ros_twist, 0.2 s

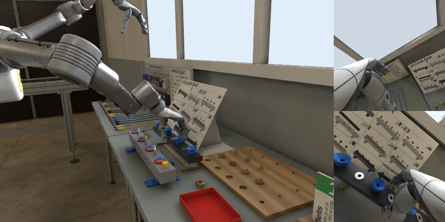R 612 -436 56, 0 1 -100, 98 -20 0, 46, tips 13 19 134, 24 81 135, 7 82 136, -12 82 132. L 674 -30 505, 0 0 -100, -100 0 0, 104, tips 9 10 133, 25 -112 135, 6 -113 135, -11 -113 131. Camera 85 -1242 415, 51 82 -24, 84 -54 -5

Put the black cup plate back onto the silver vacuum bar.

right_twist: {linear: {x: -0.019, y: 0.005, z: 0.092}, angular: {x: 0.00, y: 0.00, z: 0.00}}
right_gripper: {position: 0.031}
right_thumb: {thumb_x: 0.000, thumb_y: 0.000, thumb_z: 0.000}
right_index: {index_x: 0.000, index_y: 0.000, index_z: 0.000}
right_middle: {middle_x: 0.000, middle_y: 0.000, middle_z: 0.000}
right_ring: {ring_x: 0.000, ring_y: 0.000, ring_z: 0.000}
left_twist: {linear: {x: 0.000, y: 0.000, z: 0.000}, angular: {x: 0.00, y: 0.00, z: 0.00}}
left_gripper: {position: 0.104}
left_thumb: {thumb_x: 0.000, thumb_y: 0.000, thumb_z: 0.000}
left_index: {index_x: 0.000, index_y: 0.000, index_z: 0.000}
left_middle: {middle_x: 0.000, middle_y: 0.000, middle_z: 0.000}
left_ring: {ring_x: 0.000, ring_y: 0.000, ring_z: 0.000}
